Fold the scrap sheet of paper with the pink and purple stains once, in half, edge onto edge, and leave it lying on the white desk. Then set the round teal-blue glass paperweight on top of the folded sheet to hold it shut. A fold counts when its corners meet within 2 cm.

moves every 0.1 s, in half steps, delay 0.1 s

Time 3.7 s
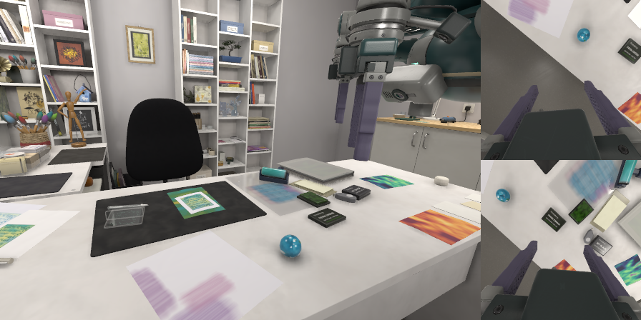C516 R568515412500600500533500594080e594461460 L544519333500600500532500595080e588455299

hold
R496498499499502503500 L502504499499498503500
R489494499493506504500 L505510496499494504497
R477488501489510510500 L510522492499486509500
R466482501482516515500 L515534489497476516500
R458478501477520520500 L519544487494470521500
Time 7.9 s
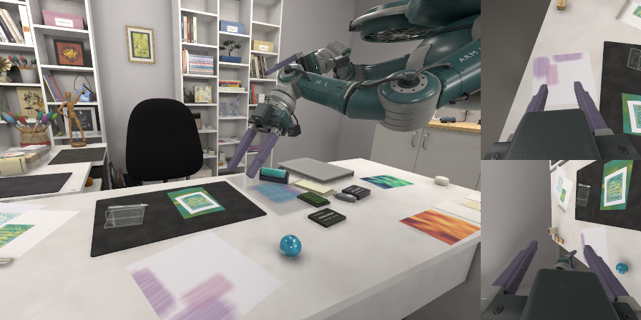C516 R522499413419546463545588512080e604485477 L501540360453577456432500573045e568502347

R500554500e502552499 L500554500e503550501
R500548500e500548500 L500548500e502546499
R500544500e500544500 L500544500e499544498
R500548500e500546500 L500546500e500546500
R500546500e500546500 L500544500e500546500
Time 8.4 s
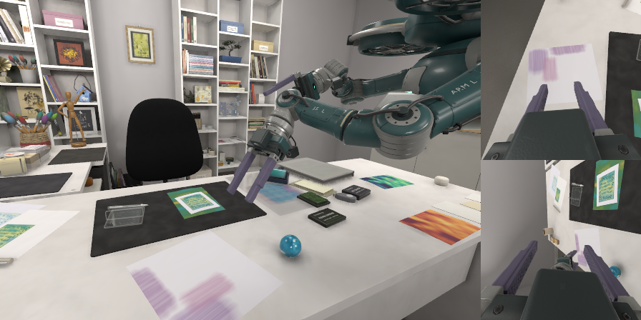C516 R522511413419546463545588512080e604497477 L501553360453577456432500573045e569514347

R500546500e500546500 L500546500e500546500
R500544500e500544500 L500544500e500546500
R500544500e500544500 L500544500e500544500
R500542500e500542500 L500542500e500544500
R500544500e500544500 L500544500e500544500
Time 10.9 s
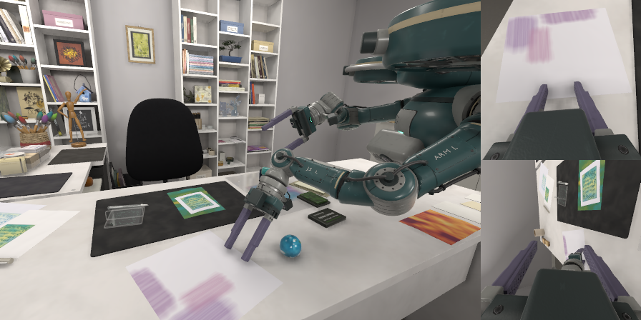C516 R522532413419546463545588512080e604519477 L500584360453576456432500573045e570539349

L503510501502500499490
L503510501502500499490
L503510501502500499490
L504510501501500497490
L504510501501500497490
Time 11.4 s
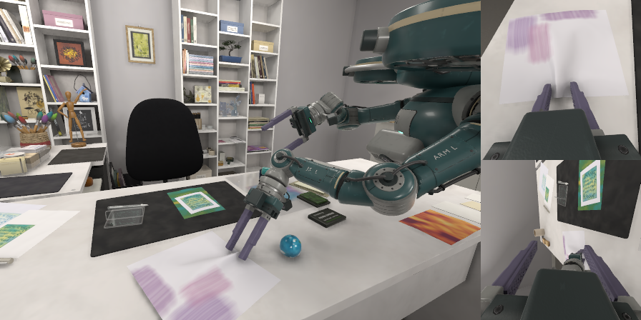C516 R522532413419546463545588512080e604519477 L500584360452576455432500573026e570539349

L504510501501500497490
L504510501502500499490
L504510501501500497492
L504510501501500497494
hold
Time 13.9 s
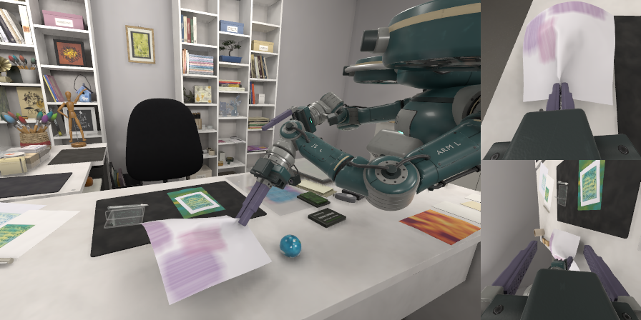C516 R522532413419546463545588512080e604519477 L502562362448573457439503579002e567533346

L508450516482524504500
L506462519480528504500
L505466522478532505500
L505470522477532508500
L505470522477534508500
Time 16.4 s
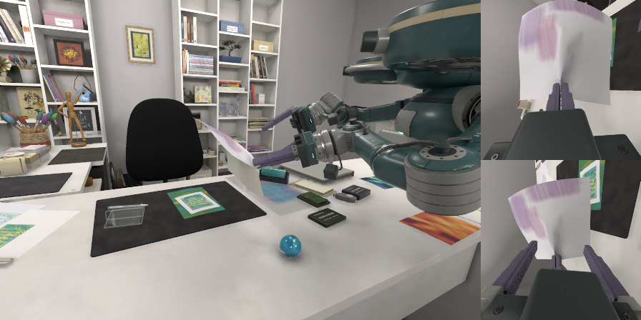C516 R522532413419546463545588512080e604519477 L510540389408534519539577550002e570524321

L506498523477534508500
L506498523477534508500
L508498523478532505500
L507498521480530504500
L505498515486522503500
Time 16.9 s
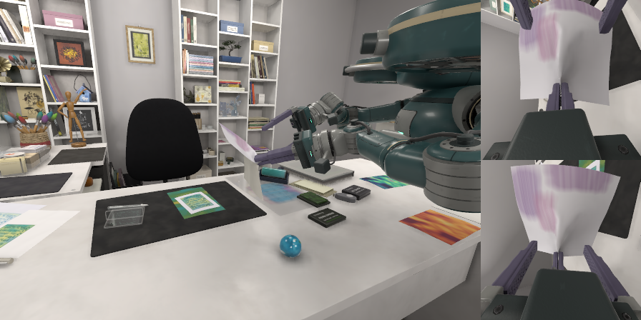C516 R522532413419546463545588512080e604519477 L512540394414535538545587522002e572520316

L502498512491516503500
L500500506494508502500e499490498
hold
hold
hold
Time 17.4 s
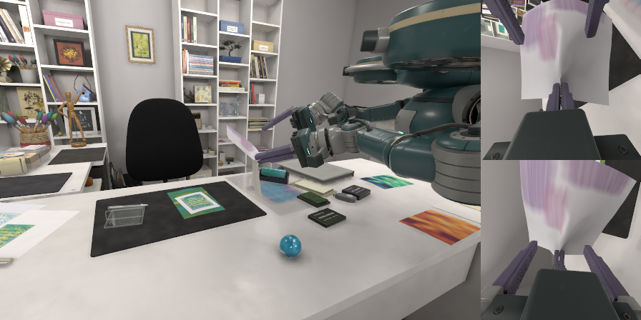C516 R522532413419546463545588512080e604519477 L512540396417535544545589513002e572518315

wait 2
R492504494
R480512490
R462522481
R450530477
R442534473
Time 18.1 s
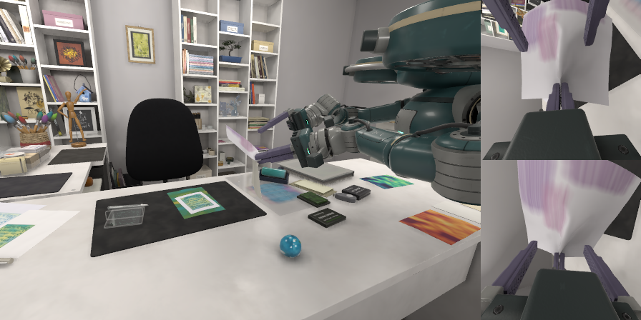C516 R517535410420546463545588512080e601520471 L512540396417535544545588513002e572518315

R441536473500498500490
R448532477
R454526484501500502488
R467516490
R479510494
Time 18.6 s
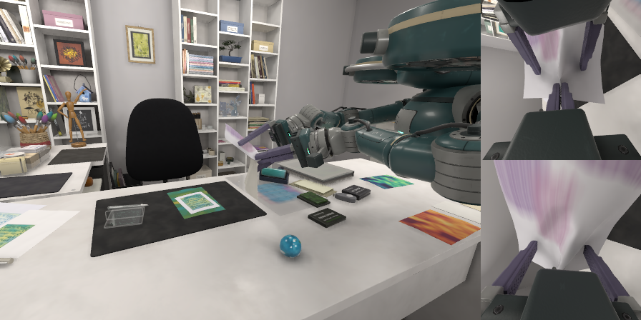C516 R504543405420546463545588513073e596520460 L512540396417536544545589513002e572518315

R491504497500500500500
hold
hold
R500500500500500500490
R500500500500500500490
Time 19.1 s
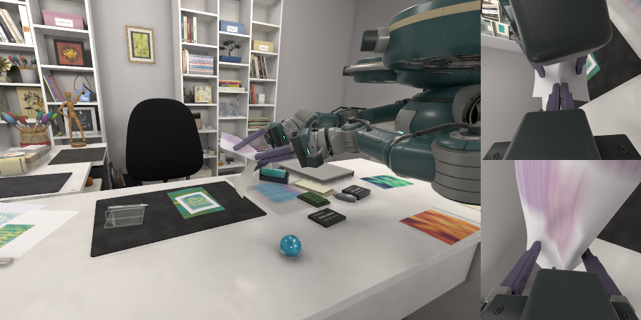C516 R502544404420546463545588513068e596520458 L512540396417536544545588513002e572518315

R500500500500500500490
hold
R500500500500500500490
R500500500500500500490
R500500500500500500490
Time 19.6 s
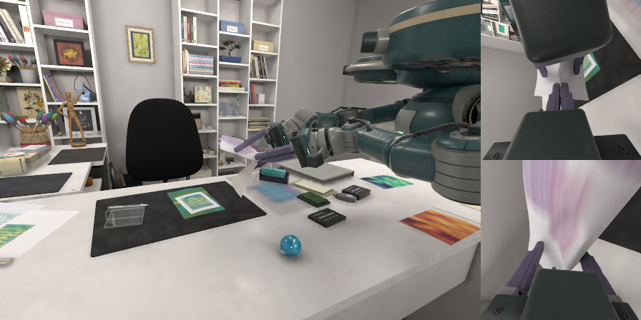C516 R502544404420546463545588513056e596520458 L512540396417535544545588513002e572518315

R500500500500500500490
R500500500500500500490
R500500500500500500490
R500500500500500500490
R500500500500500500490
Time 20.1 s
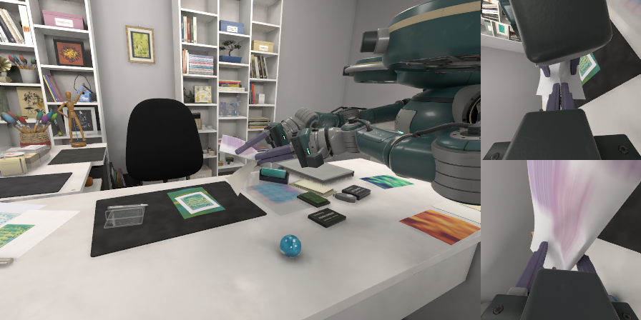C516 R502544404420546463545588513038e596520458 L512540396417535544545588513002e572518315

R500500500500500500490
R500500500500500500490
R500500500500500500490
hold
hold
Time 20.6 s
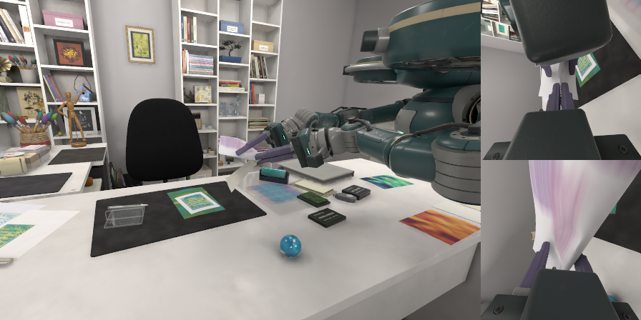C516 R502544404420546463545588513038e596520458 L512540396417536544545588513002e572518315

hold
R500500500500500500490
R500500500500500500490
R500500500500500500490
R500500500500500500491
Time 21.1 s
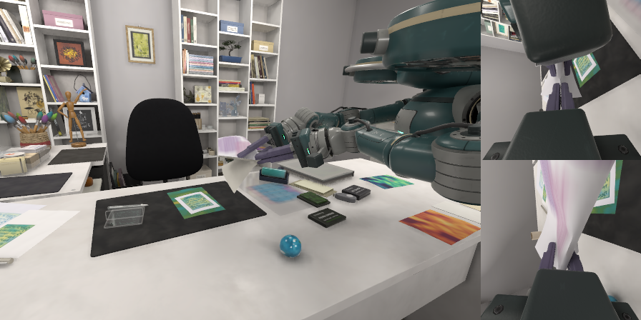C516 R502544404420546463545588513014e596520458 L512540396417535544545588513002e572518315

R500500500500500500497
hold
L500500500500500500512
R500500500500500500504
hold
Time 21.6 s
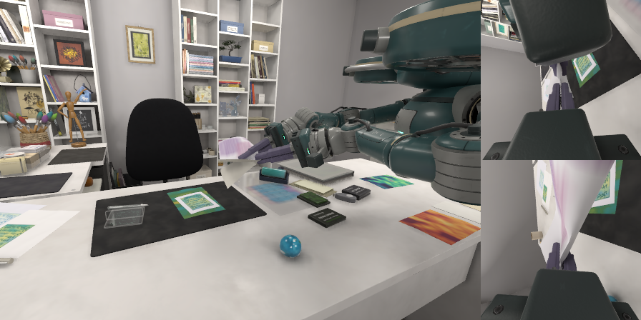C516 R502544404420546463545588513004e596520458 L512540396417536544545588513003e572518315

hold
hold
L491506497
L481512494
L479514492
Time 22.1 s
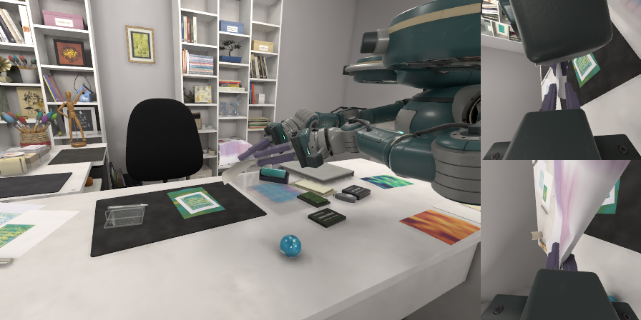C516 R502544404420546463545588513005e596520458 L512540396417535544545588513014e572518315

L482510496
L489506497
L496502499
hold
L500500500500500500486
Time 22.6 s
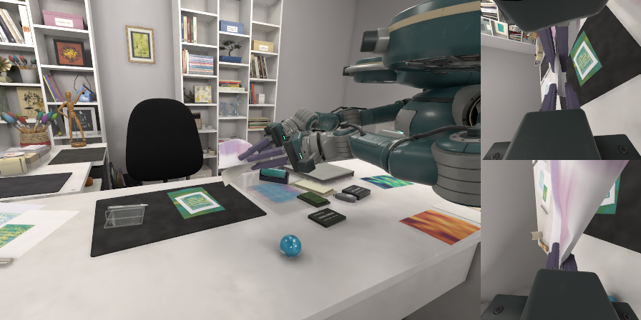C516 R502544404420546463545588513005e596520458 L508542395417536544545588513014e572518315

L500500500
hold
hold
hold
hold
hold
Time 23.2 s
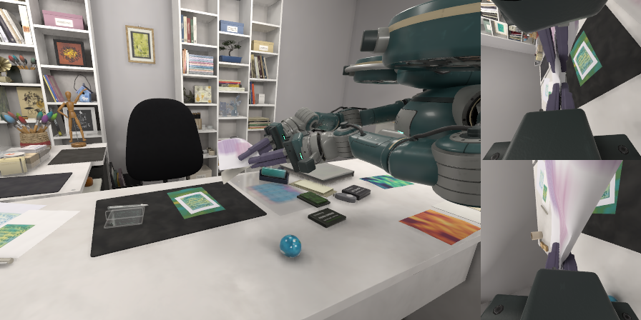C516 R502544404420546463545588513005e596520458 L508542395417536544545588513002e572518315

R498500507
R495500516
R492500532500502500500
R488500546502504499500
R485498558
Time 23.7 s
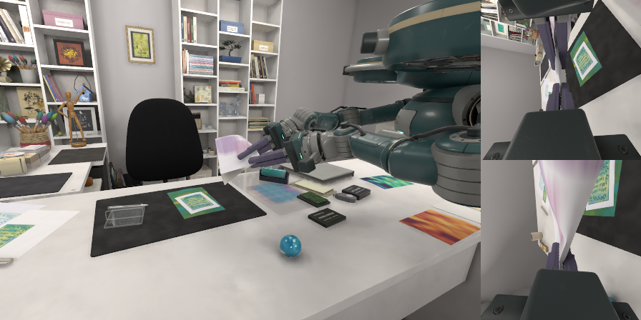C516 R501544408419546463545588513006e596519460 L508542395417536544545588513002e572518315

R486498559503502501500
R486500559501502502500
R485500558501504502500
R484498558502504499500
R485496558
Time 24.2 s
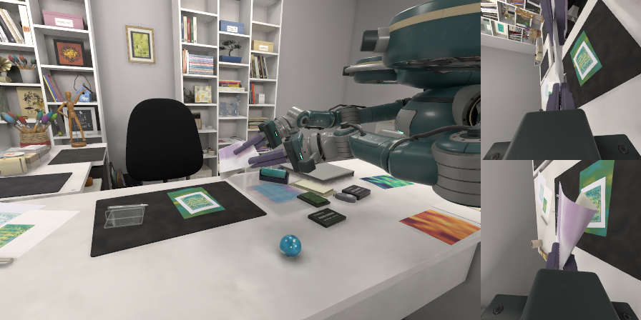C516 R497544422418546466545588513005e597517465 L508542395417536544545588513002e572518315

R486498559502502499500
R485500558503504501500
R485500558
R485498558501504502500
R485498556
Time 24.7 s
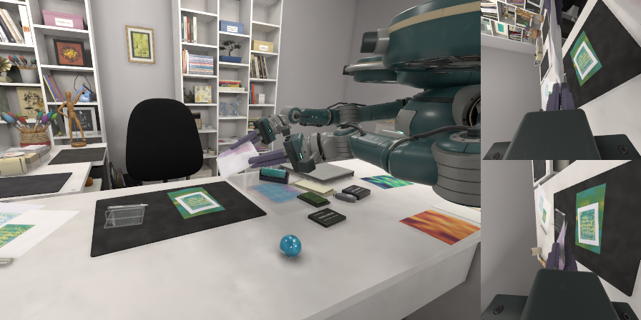C516 R494543437417547469545588513005e598516467 L508542395417536544545588513002e572518315

R485498551502504499500
R490500539
R494500525
R497502511
hold
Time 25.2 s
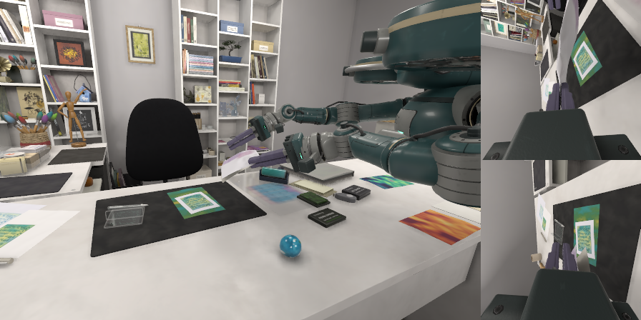C516 R492543447417547471545588513005e597515466 L508542395417536544545588513002e572518315

hold
hold
hold
hold
hold
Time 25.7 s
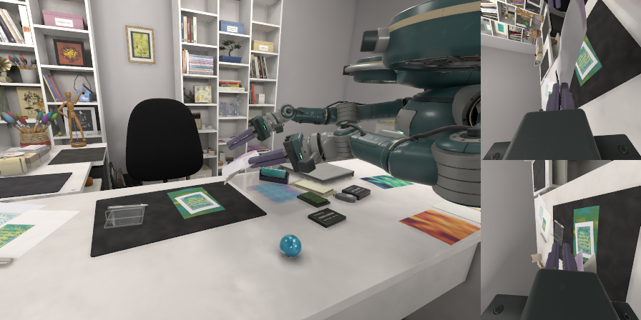C516 R492543447417547471545588513005e597515466 L508542395417536544545588513002e572518315

hold
hold
hold
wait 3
R504500505500500500505 L497500486500496500500
R511500507501500502527 L496500468500492500500
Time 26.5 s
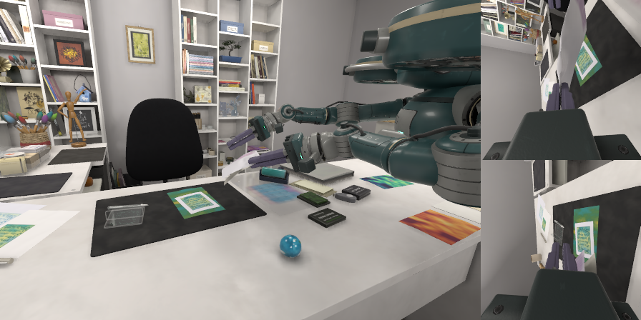C516 R492543447417547471545588513005e597515466 L508542395417536543545588513002e572518315

R523500511 L492502437500486500500
R532500515500500500540 L488504413499482498500
R537500517499500498540 L485504398501478497500
R540500518499500498540 L483504392501476497500
R539502516500500500540 L484506389502476499500
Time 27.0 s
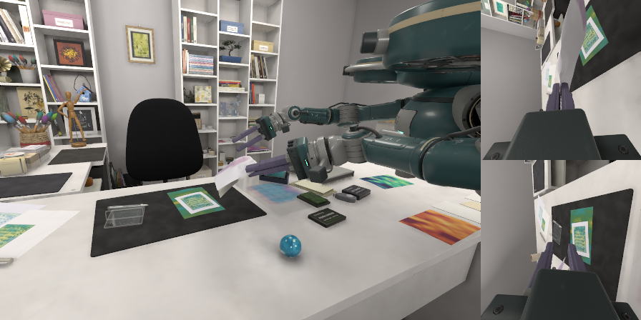C516 R499543451417547471545588513033e604517478 L505543374412536530543588520002e580515305

R537500517500500500540 L484506387500476500500
R529500511500498500538 L483506386499476498500
R520500508 L483504386499474498500
R508500504 L484504387502474499500
R503500501 L484504389502476499500
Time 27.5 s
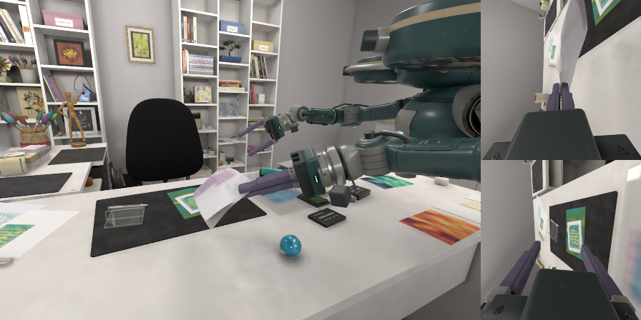C516 R505543453417547471545588513078e609518484 L501544346408537512539587529002e590508297

L484506387502476499500
L485508391499476498500
L491518410499478498500
L498530435499482498500
L510548472
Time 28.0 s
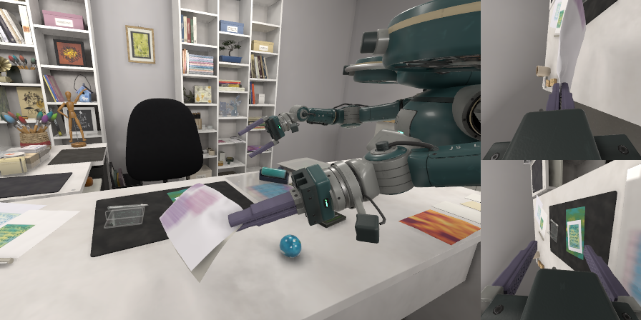C516 R505543453417547471545588513080e609518484 L498548323408538495534587536002e595505295

L517564501500494500500
L524574522
L525576530
L525576530
L524572528
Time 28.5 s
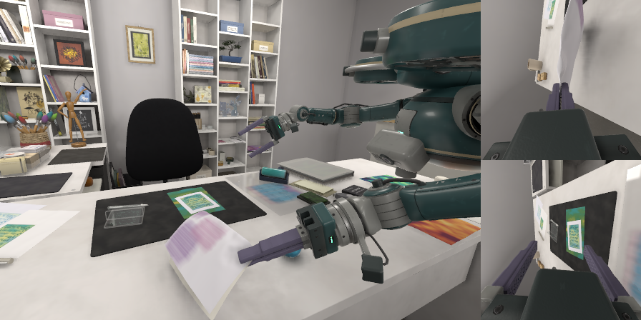C516 R505543454417547471545588513080e609518484 L502563326408538493533587537002e592510296

L523564526502500499500
L520556523e480526517
L517546520
L515536518
L513530513
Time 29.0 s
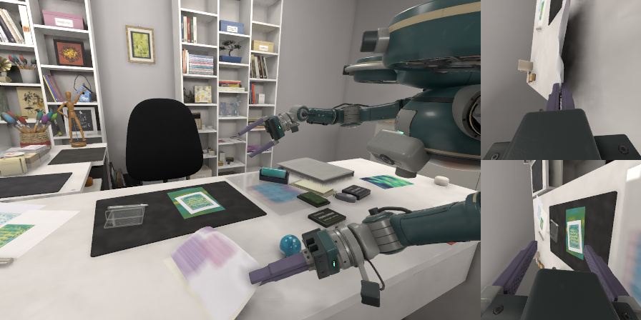C516 R505543453417547471545588513080e609518484 L508578332408538493533587538002e587519301

L509518508
L504510505
hold
L500500500
hold
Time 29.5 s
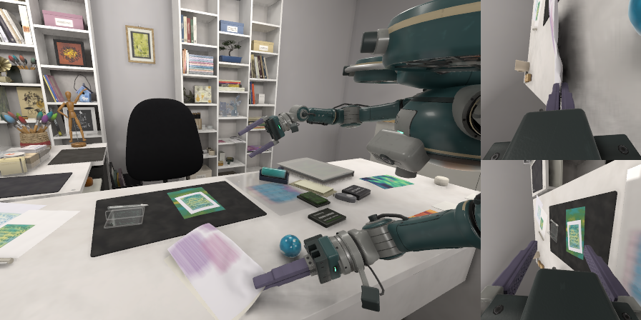C516 R505543454417547471545588513080e609518484 L509581333408538493533587538002e586520302

hold
L500500500500500500516
hold
hold
hold
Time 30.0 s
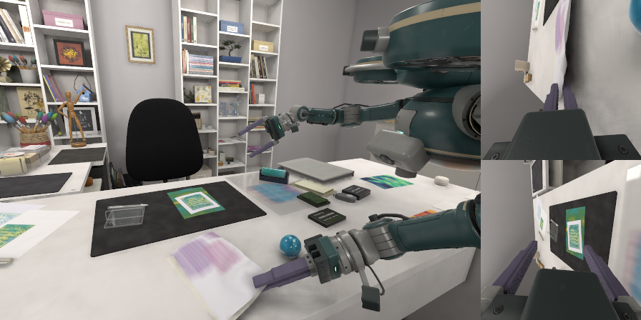C516 R505543453417547471545588513080e609518484 L509580333408538493533587537017e586520302

hold
L507498496
L518496490500500500503
L537494479
L553494474500500500504
